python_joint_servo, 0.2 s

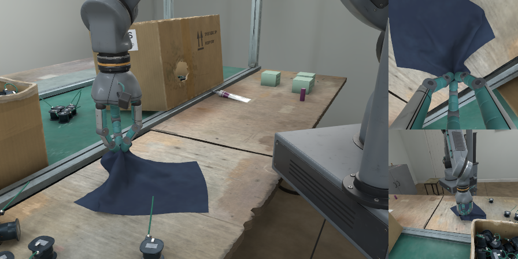R joints -67 43 96 -13 48 -11, 270 484 829, 0 0 -100, 42 91 0, 2, tips 0 -7 149, 8 6 149, -8 5 149. Torso joints 466. Camera -405 523 1115, 90 -26 -36, -27 -96 0
arm.servo_j([-1.161, 0.747, 1.679, -0.221, 0.834, -0.186])
arm.gripper.move(0.002)
arm.move_thumb(0.000, -0.007, 0.149)
arm.move_index(0.008, 0.006, 0.149)
arm.move_middle(-0.008, 0.005, 0.149)
torso.move(0.466)

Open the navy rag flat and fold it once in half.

arm.servo_j([-1.171, 0.743, 1.759, -0.195, 0.744, -0.152])
arm.gripper.move(0.012)
arm.move_thumb(0.000, 0.012, 0.139)
arm.move_index(-0.012, -0.008, 0.135)
arm.move_middle(0.013, -0.008, 0.135)
